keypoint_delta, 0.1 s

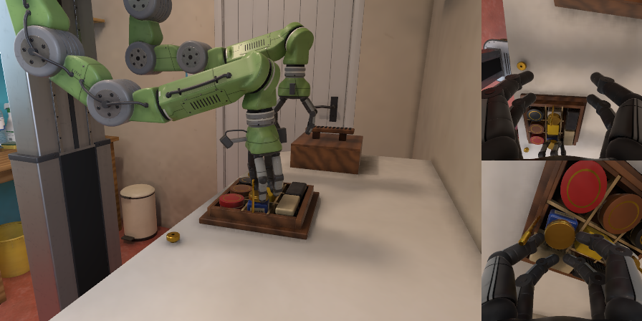R 59 260 712, 10 99 3, -19 -1 98, 43, tips 18 -31 147, 18 28 147, -18 9 147, -18 -12 147. L 156 170 1003, 0 100 0, 96 0 -28, 79, tips 19 48 146, 18 -48 147, -18 -48 147, -18 48 146. Base. Camera 333, 0 26 97, 100 0 0

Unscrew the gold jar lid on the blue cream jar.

R500500500499500505501500496t500500500i500500500m500496500r500506500 L500500500504500499495500501t500500500i500500500m500500500 B500500500
